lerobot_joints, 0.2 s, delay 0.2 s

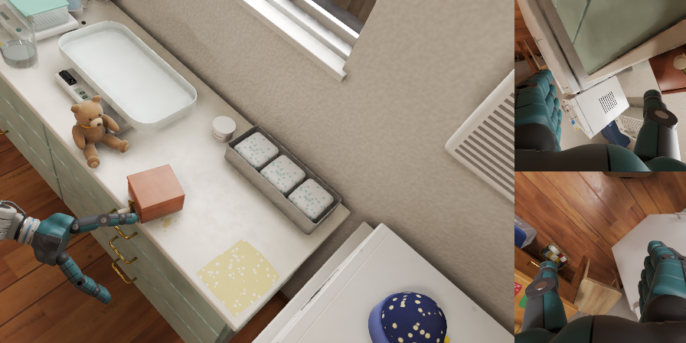R joints 51 12 46 14 -96 -84, 662 -242 967, 0 0 -100, 0 100 0, 156, tips 0 -96 181, 43 93 184, 14 93 184, -14 93 184, -43 93 184. L joints -36 35 72 -6 41 -80, 267 522 850, 95 -10 -29, 22 88 41, 156, tips 0 96 180, 43 -93 183, 14 -93 183, -14 -93 183, -43 -93 183. Torso joints 680. Camera 376 95 1820, 21 59 -78, 97 -3 24
{"right_j1.pos": 51.2, "right_j2.pos": 12.0, "right_j3.pos": 45.9, "right_j4.pos": 13.9, "right_j5.pos": -95.6, "right_j6.pos": -84.4, "right_grip.pos": 100, "right_thumb_x.pos": 0.0, "right_thumb_y.pos": -95.8, "right_thumb_z.pos": 180.6, "right_index_x.pos": 42.7, "right_index_y.pos": 92.9, "right_index_z.pos": 183.7, "right_middle_x.pos": 14.2, "right_middle_y.pos": 92.9, "right_middle_z.pos": 183.7, "right_ring_x.pos": -14.2, "right_ring_y.pos": 92.9, "right_ring_z.pos": 183.7, "right_little_x.pos": -42.7, "right_little_y.pos": 92.9, "right_little_z.pos": 183.7, "left_j1.pos": -35.6, "left_j2.pos": 34.8, "left_j3.pos": 72.3, "left_j4.pos": -5.7, "left_j5.pos": 41.3, "left_j6.pos": -79.9, "left_grip.pos": 100, "left_thumb_x.pos": 0.0, "left_thumb_y.pos": 96.2, "left_thumb_z.pos": 180.2, "left_index_x.pos": 42.7, "left_index_y.pos": -93.3, "left_index_z.pos": 183.5, "left_middle_x.pos": 14.2, "left_middle_y.pos": -93.3, "left_middle_z.pos": 183.5, "left_ring_x.pos": -14.2, "left_ring_y.pos": -93.3, "left_ring_z.pos": 183.5, "left_little_x.pos": -42.7, "left_little_y.pos": -93.3, "left_little_z.pos": 183.5, "t1.pos": 680.0}

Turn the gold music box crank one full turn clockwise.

{"right_j1.pos": 51.3, "right_j2.pos": 12.0, "right_j3.pos": 45.7, "right_j4.pos": 13.9, "right_j5.pos": -95.5, "right_j6.pos": -84.5, "right_grip.pos": 100, "right_thumb_x.pos": 0.0, "right_thumb_y.pos": -95.8, "right_thumb_z.pos": 180.6, "right_index_x.pos": 42.7, "right_index_y.pos": 92.8, "right_index_z.pos": 183.7, "right_middle_x.pos": 14.2, "right_middle_y.pos": 92.8, "right_middle_z.pos": 183.7, "right_ring_x.pos": -14.2, "right_ring_y.pos": 92.8, "right_ring_z.pos": 183.7, "right_little_x.pos": -42.7, "right_little_y.pos": 92.8, "right_little_z.pos": 183.7, "left_j1.pos": -31.7, "left_j2.pos": 39.8, "left_j3.pos": 55.1, "left_j4.pos": -3.8, "left_j5.pos": 55.1, "left_j6.pos": -76.9, "left_grip.pos": 100, "left_thumb_x.pos": 0.0, "left_thumb_y.pos": 96.7, "left_thumb_z.pos": 180.2, "left_index_x.pos": 42.7, "left_index_y.pos": -93.4, "left_index_z.pos": 183.4, "left_middle_x.pos": 14.2, "left_middle_y.pos": -93.4, "left_middle_z.pos": 183.4, "left_ring_x.pos": -14.2, "left_ring_y.pos": -93.4, "left_ring_z.pos": 183.4, "left_little_x.pos": -42.7, "left_little_y.pos": -93.4, "left_little_z.pos": 183.4, "t1.pos": 679.9}
